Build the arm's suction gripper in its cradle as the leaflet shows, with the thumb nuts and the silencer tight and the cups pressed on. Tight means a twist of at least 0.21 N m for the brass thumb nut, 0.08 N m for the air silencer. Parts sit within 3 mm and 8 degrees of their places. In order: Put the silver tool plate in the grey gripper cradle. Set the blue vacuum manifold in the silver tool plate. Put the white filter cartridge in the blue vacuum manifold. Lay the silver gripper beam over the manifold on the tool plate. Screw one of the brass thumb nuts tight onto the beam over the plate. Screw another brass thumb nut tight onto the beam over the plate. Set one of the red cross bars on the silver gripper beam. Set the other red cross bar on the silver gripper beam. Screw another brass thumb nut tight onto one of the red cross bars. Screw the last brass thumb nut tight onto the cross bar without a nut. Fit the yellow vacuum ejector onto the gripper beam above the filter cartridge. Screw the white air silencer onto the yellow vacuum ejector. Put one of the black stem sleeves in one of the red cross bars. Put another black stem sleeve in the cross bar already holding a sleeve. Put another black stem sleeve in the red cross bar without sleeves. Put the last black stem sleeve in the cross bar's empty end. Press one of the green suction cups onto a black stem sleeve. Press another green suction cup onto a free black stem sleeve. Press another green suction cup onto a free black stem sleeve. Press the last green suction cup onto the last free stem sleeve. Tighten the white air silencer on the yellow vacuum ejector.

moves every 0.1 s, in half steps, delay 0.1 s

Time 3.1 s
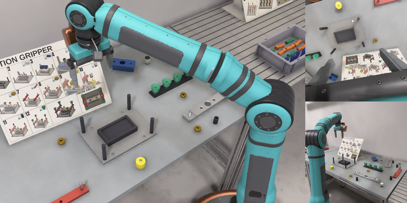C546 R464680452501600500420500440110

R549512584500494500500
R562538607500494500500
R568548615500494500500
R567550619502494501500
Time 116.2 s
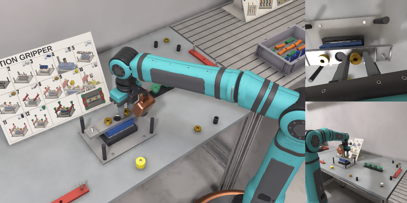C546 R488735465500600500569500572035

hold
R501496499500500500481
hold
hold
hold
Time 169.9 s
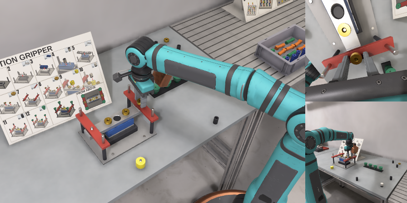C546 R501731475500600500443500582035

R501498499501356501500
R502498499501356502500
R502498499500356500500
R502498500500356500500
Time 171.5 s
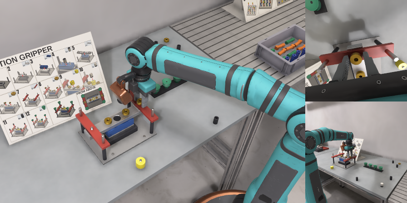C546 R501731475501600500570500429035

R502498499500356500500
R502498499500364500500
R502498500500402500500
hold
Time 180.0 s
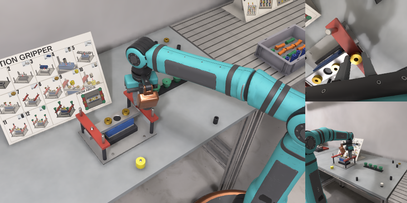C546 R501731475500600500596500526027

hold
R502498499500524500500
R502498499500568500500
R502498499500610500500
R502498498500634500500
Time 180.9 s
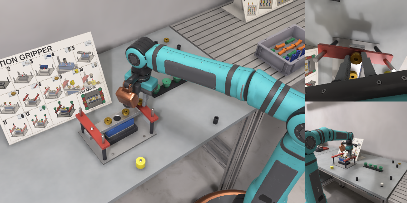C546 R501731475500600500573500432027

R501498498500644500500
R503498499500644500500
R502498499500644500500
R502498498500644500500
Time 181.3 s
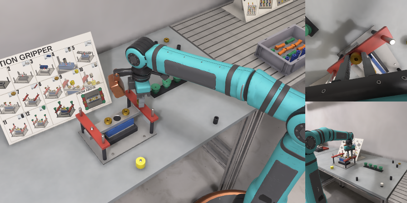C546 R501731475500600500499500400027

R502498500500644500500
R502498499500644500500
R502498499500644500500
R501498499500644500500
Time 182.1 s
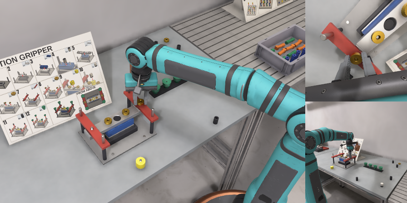C546 R501732475500600499400500500027

R502498500500644500500
R502498499500642500500
R502498499500642500500
R503498500500644500500
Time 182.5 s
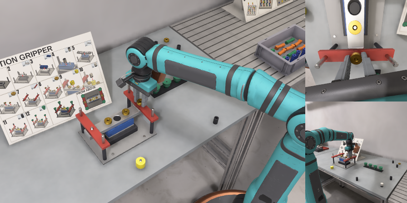C546 R501732475500600500433500574027

R503498499500644500500
R503498499500644500500
R502498500500620500500
R502498500500576500500
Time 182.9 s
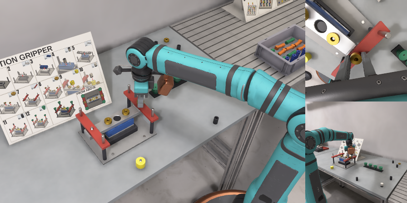C546 R501732475500600500519500598027

hold
hold
hold
hold
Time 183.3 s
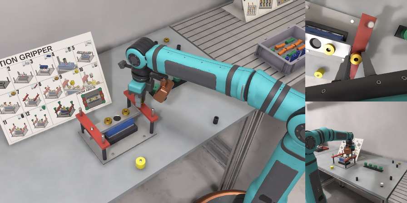C546 R501732475500600500541500591027

R502498499500500500510
R502498499500500500507
R502498499500492500500
R502498499500454500500
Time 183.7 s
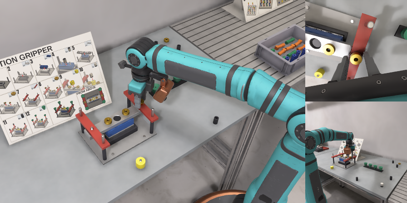C546 R501732475500600500541500591034

R502498499500410500500
R502498499500376500500
R502498498500360500500
R502498498500356500500
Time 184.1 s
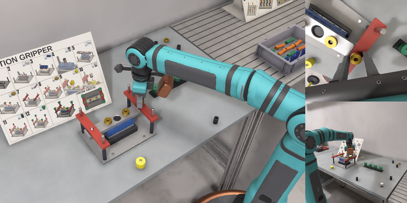C546 R501732475500600500502500600034

R502498498500356500500
R503498499502356501500
R503498499502356501500
R501498499501356501500
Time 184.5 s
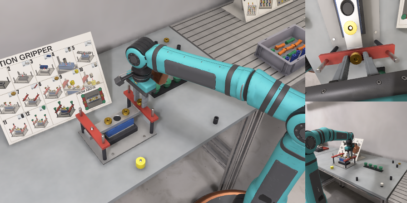C546 R501732475500600500421500561034

R502498499500356500500
R501498497500356500500
R502498498500356500500
R502498498500356500500
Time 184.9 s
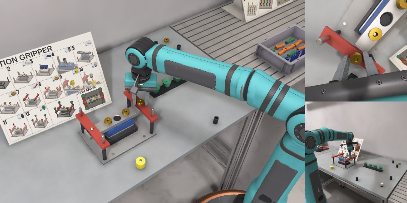C546 R501732475500600500400500493034

R502498499500356500500
R503498499499358502500
R503496500499358502500
R503496500500356500500
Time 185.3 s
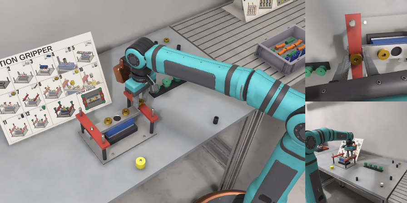C546 R501732475501600500438500421034

R502498499500356500500
R502498499500356500500
R502498500500356500500
R502498500500356500500
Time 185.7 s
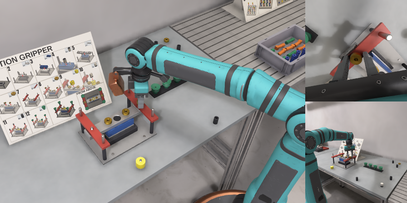C546 R501732475501600500526500403034

R503498499500356500500
R501498498500356500500
R501498499500356500500
R502498499500356500500
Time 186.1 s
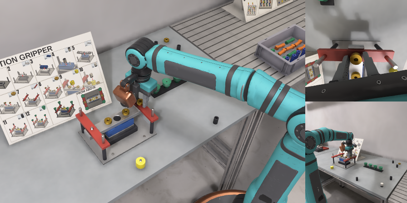C546 R501732475500600501589500454034

R502498499500364500500
R502498500500402500500
hold
hold
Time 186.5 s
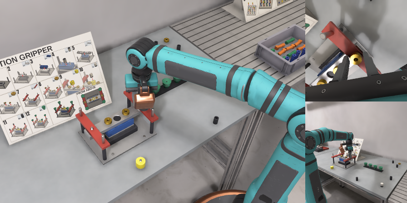C546 R501732475500600501597500523034

hold
hold
R501496498500500500481
hold
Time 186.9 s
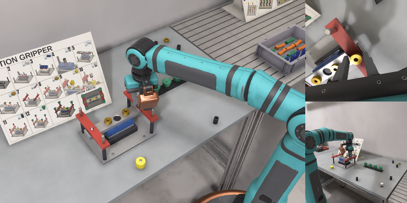C546 R501732475500600501596500527034

hold
R502498499
R502498499500508500500
R502498499500546500500
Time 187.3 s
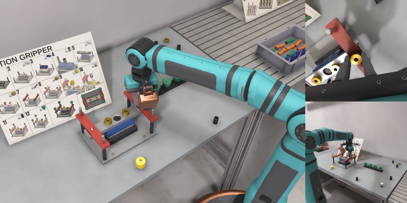C546 R501732475500600501597500526026

R502498499500590500500
R502498498500624500500
R502498500500638500500
R502498500498642500500
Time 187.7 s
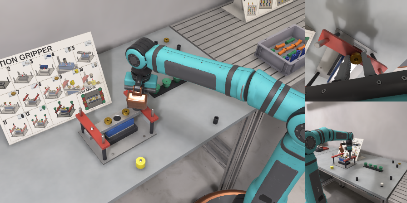C546 R501732475500600501597500477026

R502498499498644501500
R502498499500644500500
R501498499500644500500
R503498500500644500500
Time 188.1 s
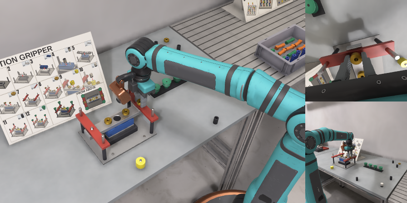C546 R501732475500600500549500413026

R503498499500644500500
R502498498500644500500
R502498498500644500500
R502498500500644500500
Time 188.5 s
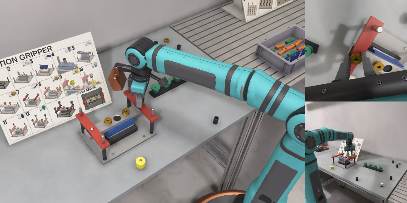C546 R501732475500600500459500409026

R502498499500644500500
R502498499500644500500
R501498499500644500500
R503498499500644500500
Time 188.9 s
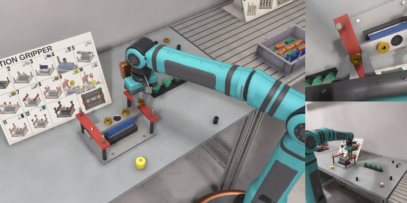C546 R501732475500600500405500469026

R503498499500644500500
R502498498500644500500
R502498500500644500500
R502498499500644500500
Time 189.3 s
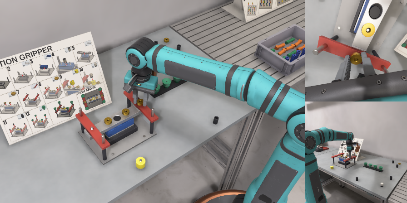C546 R501732475500600500413500549026

R502498499500644500500
R501498499500644500500
R503498500500644500500
R503498499500646500500
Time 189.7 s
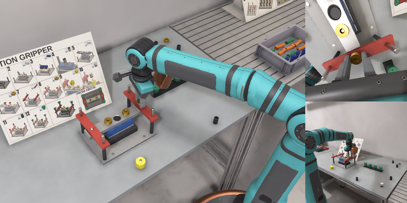C546 R501732475500600500477500597027

R502498500500638500500
R502498500500600500500
R502498500500556500500
R502498499
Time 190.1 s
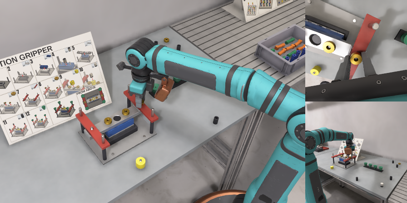C546 R501732475500600500536500593027

hold
hold
hold
R502498499501502502511
hold
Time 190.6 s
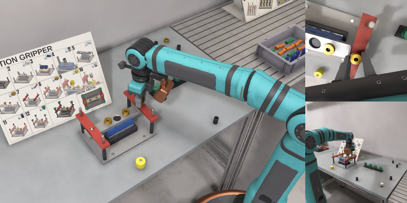C546 R501732475500600500540500592027

hold
hold
hold
hold
R503474501
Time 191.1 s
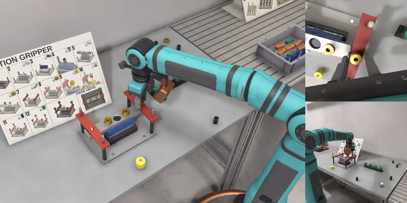C546 R501732475500600500541500591038

R504452509500496500500
R511448543500486500500
R520462581500472500500
R527486612500462500500
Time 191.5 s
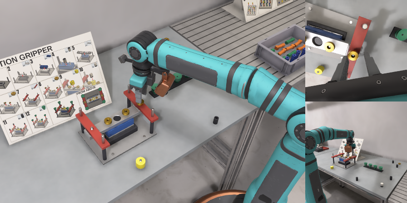C546 R503725481499600500534500594038

R531504625500458500500
R533514630502458499500
R533520630502458500500
R533522630502456500500
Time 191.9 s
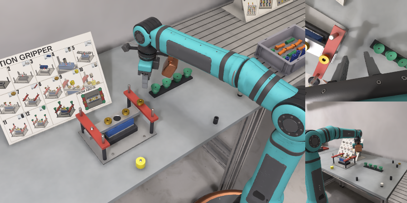C546 R507726499499600500514500599038

R532524629502456500500
R532524631502456500500
R533524631502458498500
R534524629502458498500
